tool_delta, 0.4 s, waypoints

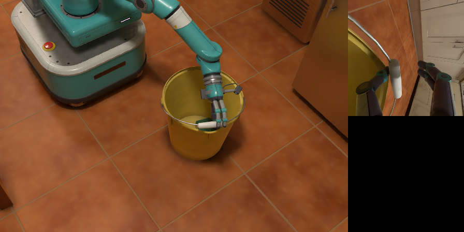R 189 1108 749, 15 47 -87, 8 -88 -46, 51, tips 0 -36 121, 10 29 123, -10 29 123. Camera 1417, 3 82 57, 100 -4 0

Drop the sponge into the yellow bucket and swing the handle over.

R500498497500500500497t500504502i500501500m500501500
